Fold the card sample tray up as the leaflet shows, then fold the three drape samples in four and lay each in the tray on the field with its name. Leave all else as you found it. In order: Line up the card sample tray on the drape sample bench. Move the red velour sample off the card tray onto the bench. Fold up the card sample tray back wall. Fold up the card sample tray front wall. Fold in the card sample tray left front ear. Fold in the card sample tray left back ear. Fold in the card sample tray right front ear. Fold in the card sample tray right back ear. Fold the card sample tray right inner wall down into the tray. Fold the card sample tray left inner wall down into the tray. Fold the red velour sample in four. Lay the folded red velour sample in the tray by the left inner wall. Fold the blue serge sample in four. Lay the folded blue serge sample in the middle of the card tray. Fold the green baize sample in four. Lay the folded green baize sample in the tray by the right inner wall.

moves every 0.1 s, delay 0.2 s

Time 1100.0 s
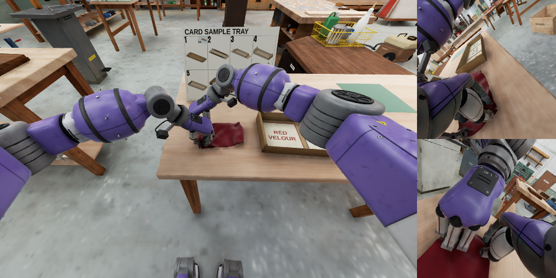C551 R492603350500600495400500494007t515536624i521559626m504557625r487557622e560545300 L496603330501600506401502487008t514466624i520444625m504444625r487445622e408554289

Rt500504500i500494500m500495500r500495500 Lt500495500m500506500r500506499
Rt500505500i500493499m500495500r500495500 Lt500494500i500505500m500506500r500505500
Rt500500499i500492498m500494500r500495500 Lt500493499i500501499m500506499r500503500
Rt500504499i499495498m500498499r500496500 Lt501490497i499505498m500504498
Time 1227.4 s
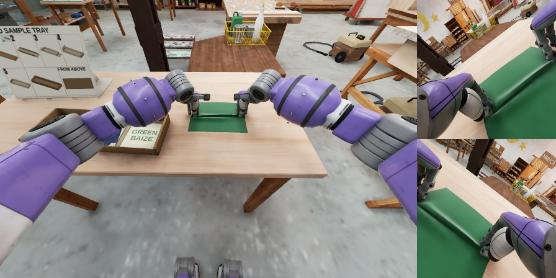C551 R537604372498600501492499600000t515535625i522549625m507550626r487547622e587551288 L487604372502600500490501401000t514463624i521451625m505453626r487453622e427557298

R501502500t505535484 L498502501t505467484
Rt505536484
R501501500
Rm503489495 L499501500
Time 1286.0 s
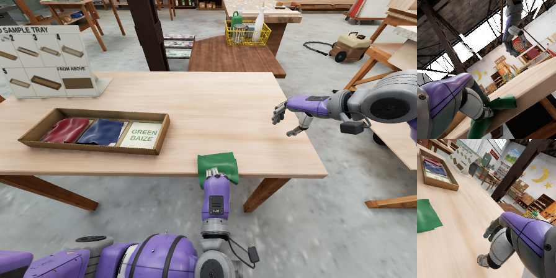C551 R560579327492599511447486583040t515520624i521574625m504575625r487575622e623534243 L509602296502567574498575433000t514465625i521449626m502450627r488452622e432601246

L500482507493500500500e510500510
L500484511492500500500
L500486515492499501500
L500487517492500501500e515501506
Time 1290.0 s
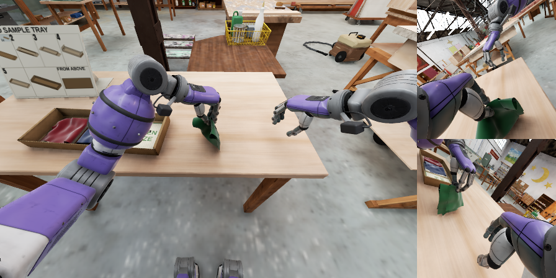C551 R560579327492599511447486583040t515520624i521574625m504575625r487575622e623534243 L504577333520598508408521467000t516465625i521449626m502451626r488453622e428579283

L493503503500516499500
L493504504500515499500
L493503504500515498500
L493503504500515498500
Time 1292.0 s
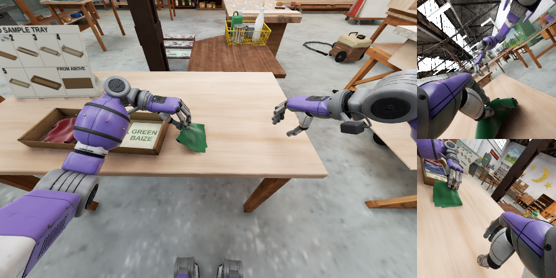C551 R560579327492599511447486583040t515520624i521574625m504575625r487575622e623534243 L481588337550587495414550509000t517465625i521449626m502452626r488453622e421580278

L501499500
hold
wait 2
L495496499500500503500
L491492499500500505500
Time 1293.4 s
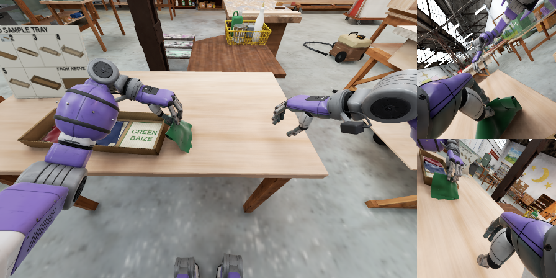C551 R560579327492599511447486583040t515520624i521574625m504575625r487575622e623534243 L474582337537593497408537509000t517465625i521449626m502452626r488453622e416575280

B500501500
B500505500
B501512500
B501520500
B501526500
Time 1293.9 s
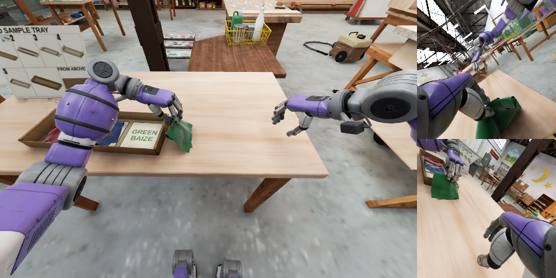C551 R560579327492599511447486583040t515520624i521574625m504575625r487575622e623534244 L473582337537593497408537509000t517465625i521449626m502452626r488453622e415575280

B501531499
B501534499
B502535500
B502535500
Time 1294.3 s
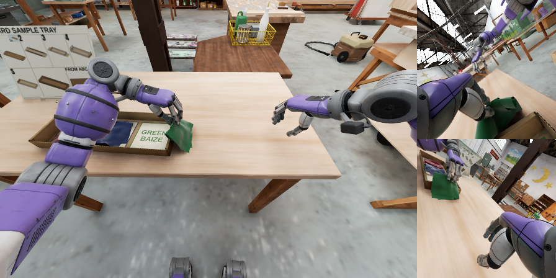C551 R560579327492599511447486583040t515520624i521574625m504575625r487575622e623534243 L474582337537593497408537509000t517465625i521449626m502452626r488453622e416575280

B501532500
B501528499
B501522500
B501516500
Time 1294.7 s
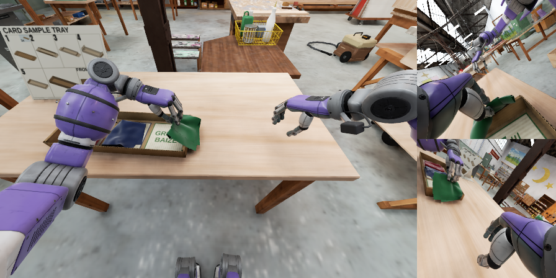C551 R560579327493599511447486583040t515520624i521574625m504575625r487575622e624534243 L474582337537593497408537509000t517465625i521449626m502452626r488453622e416575280

B500508500
hold
hold
hold
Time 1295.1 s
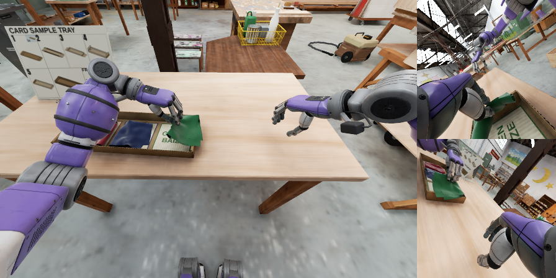C551 R560579327493599511447487583040t515520624i521574625m504575625r487575622e624534243 L474582337537593497408537509000t517465625i521449626m502452626r488453622e417575280

hold
hold
hold
hold
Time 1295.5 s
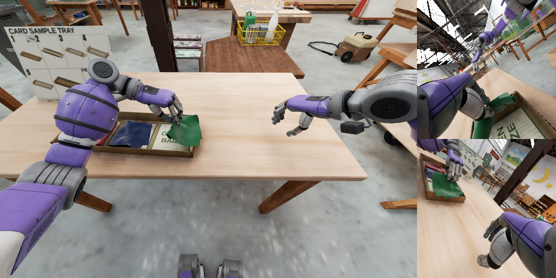C551 R560579327492599511447486583040t515520624i521574625m504575625r487575622e624534243 L474582337537593497408537509000t517465625i521449626m502452626r488453622e416575280

L493502501500500499500
L486504501499500498500
L482505501499499497500
L482506501499499497500
L485508501
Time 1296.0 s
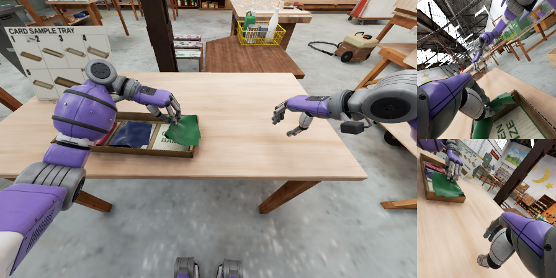C551 R560579327492599511447486583040t515520624i521574625m504575625r487575622e623534243 L471583338538592497408538509000t517465625i521449626m502452626r488453622e415575279

L487510501500500498500
L487510501500500498500
L487510500500500498500
L489511500500500498500
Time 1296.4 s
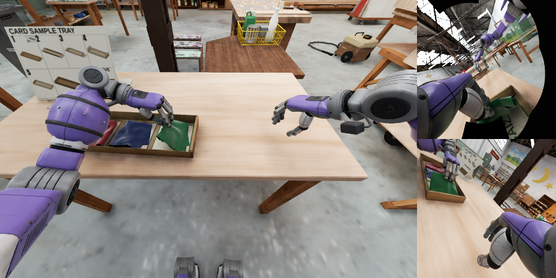C551 R560579327492599511447486583040t515520624i521574625m504575625r487575622e623534243 L464587338542591496410542508000t517465625i521449626m502452626r488453622e413575277

L491512501500500497500
L493512501
L494512501500500498500
L495511500
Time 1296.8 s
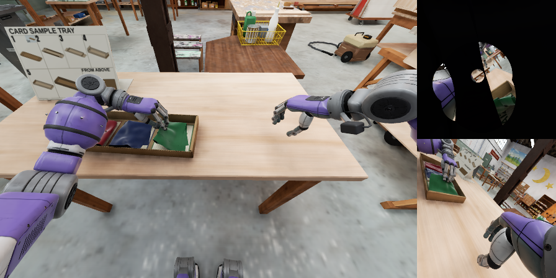C551 R560579327492599511447486583040t515520624i521574625m504575625r487575622e623534243 L460590338545589496411545508000t517465625i521449626m502452626r488453622e412576276

L496510500500500499500
L496509500500500499500
L497508501
L498505500500500499500
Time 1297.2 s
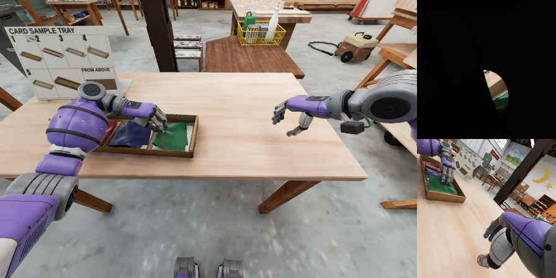C551 R560579327492599511447486583040t515520624i521574625m504575625r487575622e623534243 L458596338547588496412547508000t517465625i521449626m502452626r488453622e412577275

hold
L500500500
hold
Lt503464483i498521490
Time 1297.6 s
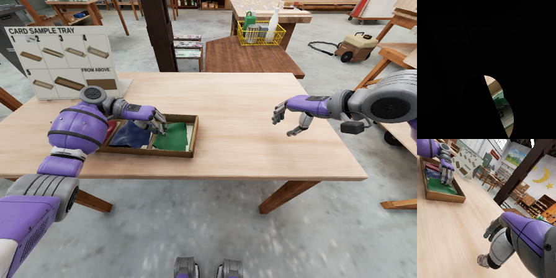C551 R560579327492599511447486583040t515520624i521574625m504575625r487575622e623534243 L457597339548587496413549508000t517465625i521449626m502452626r488453622e412578274

L501500500500500501500t501474489i499512495m502505496r499496500
Lt499495496i500494500m501491499r498486501
L501500500500500502500t498510499i500484500m500480501r500483500
L501500500t498513500i500483500m501485500r500483500
L501500500500500502500t499514501i500486499m502487499r501489499
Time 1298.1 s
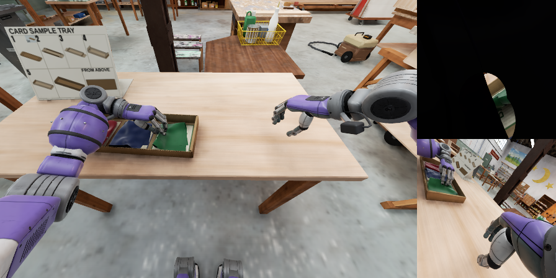C551 R560579327492599511447486583040t515520624i521574625m504575625r487575622e623534243 L457597338548588496412548508001t517464624i521447626m503448626r487448622e412577275

L501500500500500502500t500505500i500495499m501495499
L501500500500500502500t500501500
L501500500500500502500
L499499500500500503500
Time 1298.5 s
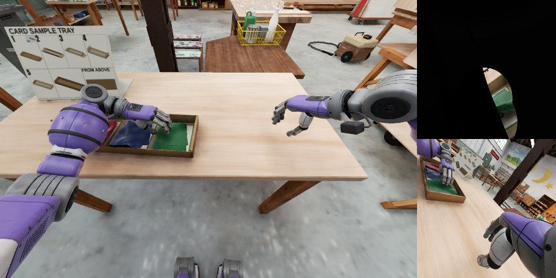C551 R560579327492599511447486583040t515520624i521574625m504575625r487575622e623534243 L458597339545589496411545508031t515476624i521430625m504430625r487430621e412577275

L497497500500499504500m500501500
L496497500500499505500
L495497500500499505500
L492495500501498505500
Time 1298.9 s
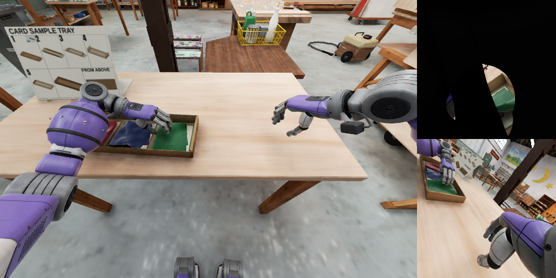C551 R560579327492599511447486583040t515520624i521574625m504575625r487575622e623534243 L457597339541591497409541507031t515476624i521430625m504431625r487430621e411576275

L489493500501498506500
L487493500500498506500
L489492500500497506500
L491488500500493506500
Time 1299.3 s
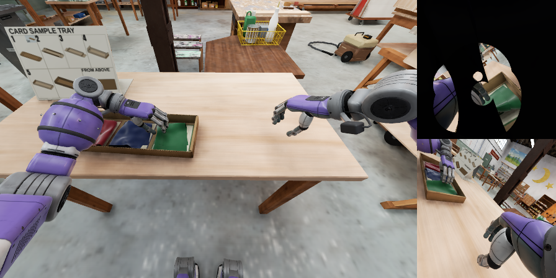C551 R560579327492599511447486583040t515520624i521574625m504575625r487575622e623534243 L454595339534594498406534505030t515476624i521430625m504431625r487430621e409575274

L493484499500490507500
L494483498499489507500
L494483498499488507500
L494483498499488507500
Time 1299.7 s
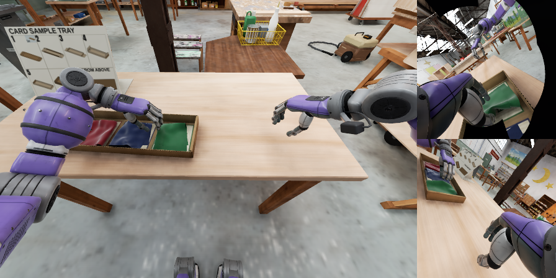C551 R560579327492599511447486583040t515520624i521574625m504575625r487575622e623534243 L449590339525597501403525497030t515476624i521430625m504431625r487430621e405573273

L495482498499488507500
L496484497499487505500
L497487496499487503500
L497489496499487502500
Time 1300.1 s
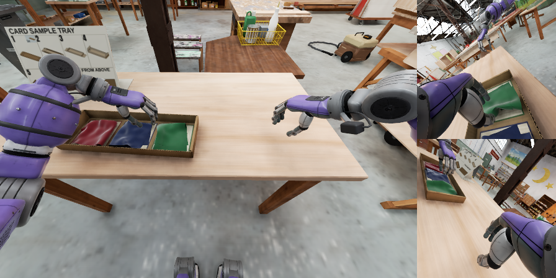C551 R560579327492599511447486583040t515520624i521574625m504575625r487575622e623534243 L447583338515599503403515480030t515476624i521430625m504431625r487430621e401570271

L497488496499487502500
L496488496499487502500
L496488496499487502500
L497488496499487502500
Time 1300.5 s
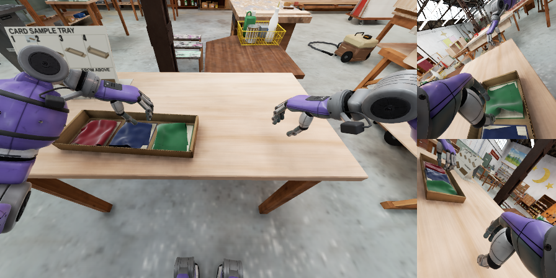C551 R560579327492599511447486583040t515520624i521574625m504575625r487575622e623534243 L445577336510599504409510459030t515476624i521430625m504431625r487430621e396568267

L498489496499488502500
L498493498499492501500
hold
hold
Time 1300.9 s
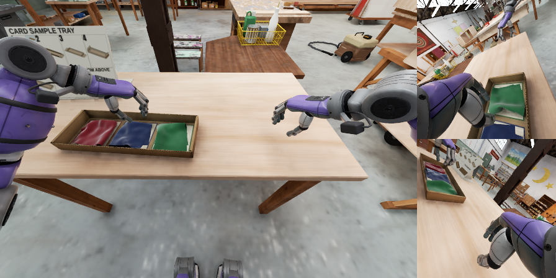C551 R560579327492599511447486583040t515520624i521574625m504575625r487575622e623534243 L444573335506600504417507445030t515476624i521430625m504431625r487430621e394566266

hold
L501500500e494492497
Le484480494
Le479471492
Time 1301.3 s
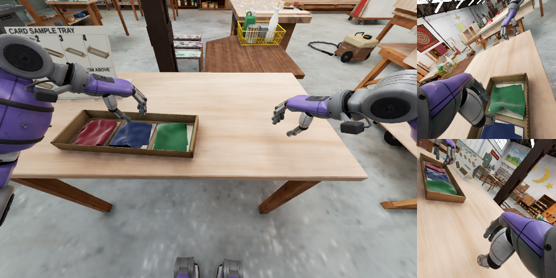C551 R560579327492599511447486583040t515520624i521574625m504575625r487575622e623534243 L443573335506600504418507443030t515476624i521430625m504431625r487430621e393565265

Le480470492
Le483469492
Le486472493
Le488472494
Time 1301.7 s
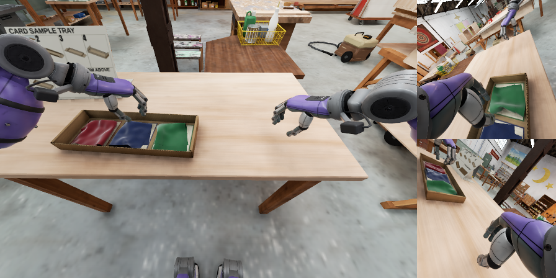C551 R560579327492599511447486583040t515520624i521574625m504575625r487575622e623534243 L444572335506600503418507443030t515476624i521430625m504431625r487430621e387556263

Le490475495
Le493477496
Le494480497
hold
